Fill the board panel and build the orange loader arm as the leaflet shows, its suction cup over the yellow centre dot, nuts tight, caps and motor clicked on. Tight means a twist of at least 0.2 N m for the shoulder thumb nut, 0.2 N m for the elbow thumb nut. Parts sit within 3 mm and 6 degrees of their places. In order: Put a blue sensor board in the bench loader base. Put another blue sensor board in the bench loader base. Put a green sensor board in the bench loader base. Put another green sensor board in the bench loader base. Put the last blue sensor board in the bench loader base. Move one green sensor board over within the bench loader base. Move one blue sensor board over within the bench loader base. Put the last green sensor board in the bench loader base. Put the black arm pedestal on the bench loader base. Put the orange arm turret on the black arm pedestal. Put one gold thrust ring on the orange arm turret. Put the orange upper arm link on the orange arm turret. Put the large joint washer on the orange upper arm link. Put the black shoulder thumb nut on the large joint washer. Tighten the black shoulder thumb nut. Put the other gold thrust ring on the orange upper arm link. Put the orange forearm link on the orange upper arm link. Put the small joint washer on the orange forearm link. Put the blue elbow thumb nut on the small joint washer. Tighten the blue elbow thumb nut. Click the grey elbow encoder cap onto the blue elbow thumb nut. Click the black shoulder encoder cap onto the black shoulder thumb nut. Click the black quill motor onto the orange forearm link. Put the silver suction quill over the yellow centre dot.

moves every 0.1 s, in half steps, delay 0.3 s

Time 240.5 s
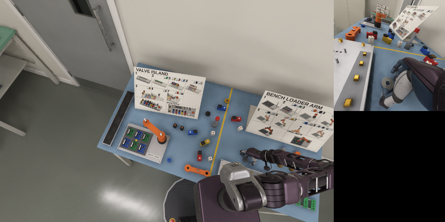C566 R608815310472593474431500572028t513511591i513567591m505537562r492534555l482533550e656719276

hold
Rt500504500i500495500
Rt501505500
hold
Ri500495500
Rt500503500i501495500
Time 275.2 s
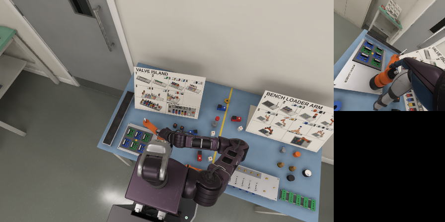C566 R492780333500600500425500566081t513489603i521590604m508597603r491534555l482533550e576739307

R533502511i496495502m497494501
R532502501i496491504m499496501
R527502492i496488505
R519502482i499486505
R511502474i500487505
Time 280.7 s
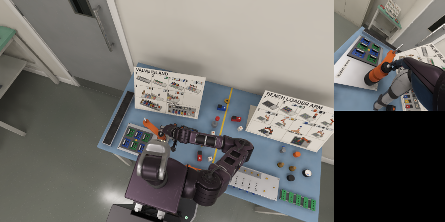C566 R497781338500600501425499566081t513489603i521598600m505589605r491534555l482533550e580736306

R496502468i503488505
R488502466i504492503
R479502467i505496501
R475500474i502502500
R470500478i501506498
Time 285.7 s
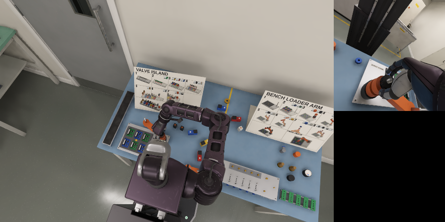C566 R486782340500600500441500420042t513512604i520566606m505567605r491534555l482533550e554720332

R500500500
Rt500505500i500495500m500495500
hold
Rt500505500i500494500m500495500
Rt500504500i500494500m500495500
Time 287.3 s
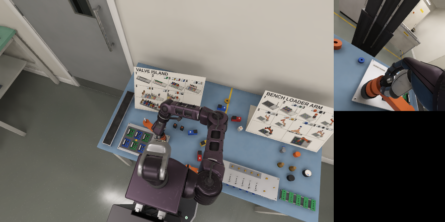C566 R486782340500600500443500418027t513518604i520557605m506558605r491534553l482533548e554720333

R500498500500586500500
R500500500500588500500r500501498l500501498
R500500500500586500500
R501500498500586500500
R501500498500586500500r500501498l500501499
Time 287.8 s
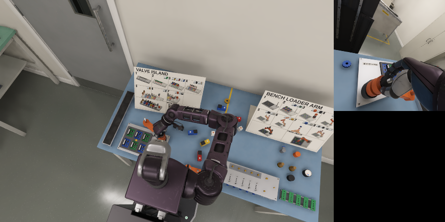C566 R486782340501600500407501464027t512518604i520557605m505558605r492533550l482533545e566719328

R499500498501586502500
R501498498502588501500
R501498498502588499500
R502500499502574499500
R501498498502554499500
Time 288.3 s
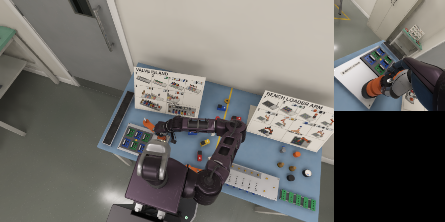C566 R486782341500600499407500537027t511519604i520557606m504559605r492535547l482535543e573728319

R501498498501528498500
R501500498499510498500t503515497i498488497r500501499
hold
hold
Rt501507498i499494498m500495498
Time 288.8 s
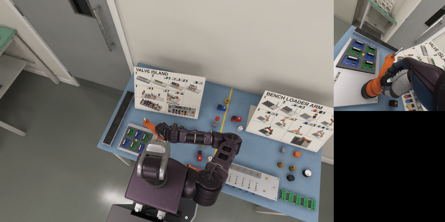C566 R486782341500600500435500576027t512519604i520557606m504559605r492535547l482535543e569739313

Rt499500500i500499500m500499500r500499500
Rt500498500i500502500m500502500
Rt500496500i500504500m500504500
Rt500492499i500510499m500507499r500500501l500500501
Rt500495500i499509499m500507499r500499503l501498502
R498500501i499505499m501503500r500499506l500499504
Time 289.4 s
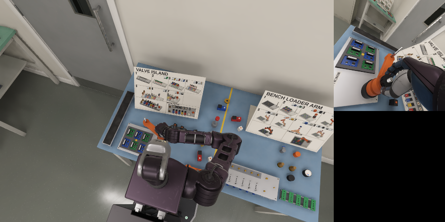C566 R486782340500600500435500576032t512517605i520561606m504562606r492535547l482535543e569739313

Ri499500500l500499503
Rt501500500i500498500
Rr500500502l500500501
R498500501500490500500r500500502l500500501
R498500501500472500500
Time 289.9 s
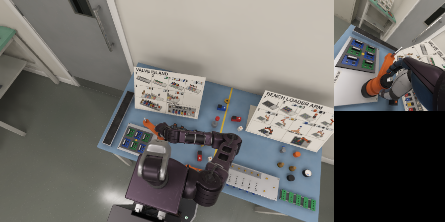C566 R487782340500600500435500576043t512512604i519567605m505567605r492534553l482533547e569739313

R500500500500448500500r500500502l501500501
R498502499499424498500l501500503e518426538
R498500499500410500500l500500501
R498498501498406501500l500500501
R497498503498416501500l500500501
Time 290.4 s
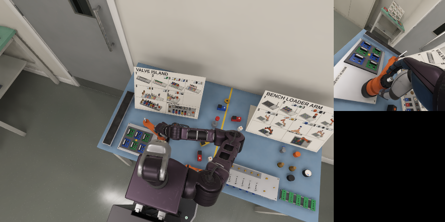C566 R487782340500600500417500556042t513512604i520567605m505567605r492534555l482533548e571734315

R497498503501434502500
R496498501501456502500
R498498499500478500500
hold
hold
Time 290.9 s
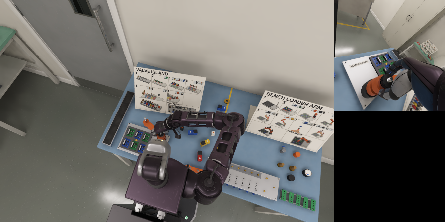C566 R486782341500600500401500487042t513512604i520567605m505567605r492534556l482533550e568714328

Rt500505500i500495500m500495500
hold
Ri500495500m500495500
Rt500504500i500495500m500495500
Rt500504500i500495500m500495500
Ri500495500m500497500
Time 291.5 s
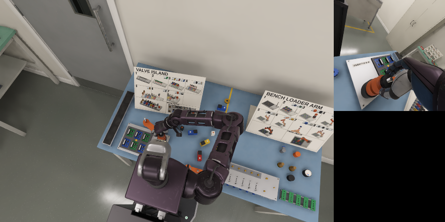C566 R486782341500600500401500484036t513515604i520563605m505563605r492534556l482533550e567714329

Rt500505499i500498499m500497498
Rt501520495i499491498m499490496r500500498l500500498
Rt503533487i498484495m499484493
Rt504537483i498482494m499481492r500500497l501500498
Rt504537483i498480493m500480492l501500498
R498498499500508500500r500500498
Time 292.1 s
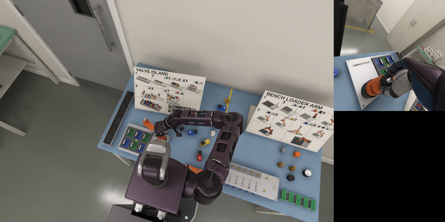C566 R486782341500600500401500484026t513520604i520558605m505559605r492534554l482533549e567714329

R498498499500518500500r500500498l500500498
R497500497500522500500i496481493r500500498l500500498
R497500497500524500500
R498498499500524500500t507536482r500500498l500500498
R498498501500526500500
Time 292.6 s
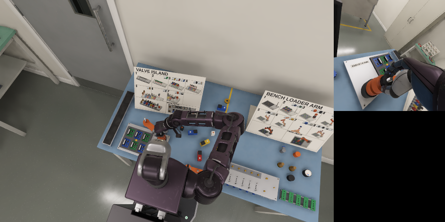C566 R486782341500600500400500494025t511520604i522557605m506559605r492534551l482533546e569714328

R498500501500526500500
R498500499500524500500t508536483r500501498l500501499
R499498498500524500500
R499498498500524500500
R499500498500524500500
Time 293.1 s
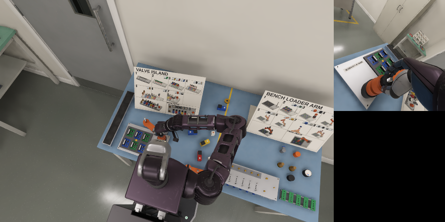C566 R486782341500600500401500514025t512521604i522557605m506559605r492534549l482533544e571716326

R499500498500524500500i496481493r499501499l500501499
R499498498500524500500
R499498498501524498500
R499500498501526498500
R499500498500526500500
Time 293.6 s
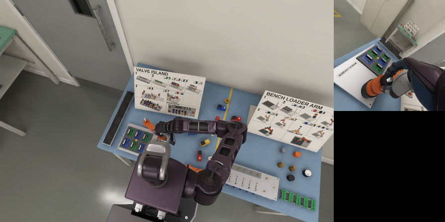C566 R486782341500600500407500536025t512520604i521557605m506559605r491535547l482535543e573724321

R499498498500524500500
R499498498500524500500
R499500498500524500500t507536483i496480493r500501500
R499500498500524500500e494516494
R499498498500524500500
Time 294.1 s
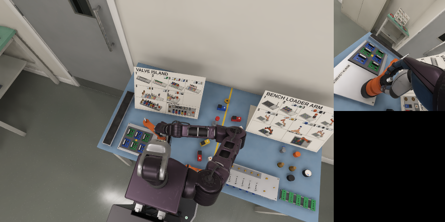C566 R486782341500600500417500556025t513520604i521557605m506559605r491535547l482535543e572731317

R499498496499524498500
R499500496499516498500
hold
hold
Rt503530488i497483495m499484494
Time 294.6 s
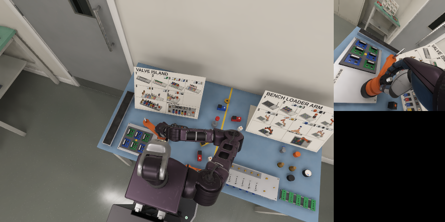C566 R487782341500600500430500571025t515520604i521558605m506559605r491536547l482535543e570735316

Rt501512497i499493498m499494498
Rt500499500i500501500m500501500
Rt500497500i500503500m500503500
Rt500495500i500504500m501504500
Rt499490500i499509500m500508500r500500502l500499501
Rt498493500m500508499r500500503l500498504
Rt498497500i499503500m499503500r500497504l500499503
Rr500498505l501498503
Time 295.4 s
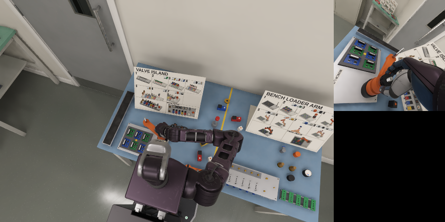C566 R487782341500600500430500572032t515518604i521562606m506562606r491536547l482535543e570735316

Rm500498500r500500503l501499504
R498498501500498500500r500501503
R498498501500480500500r500500502
R498500499500458500500r500499502
R498502499500428500500
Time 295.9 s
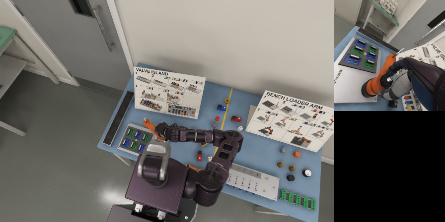C566 R487782341500600500430500572043t513512604i520567606m505568605r492534553l482532547e570735316

R498502499500408500500
R498498501500404500500
R497496503498412501500
R497498503500422500500
R496498501500434500500
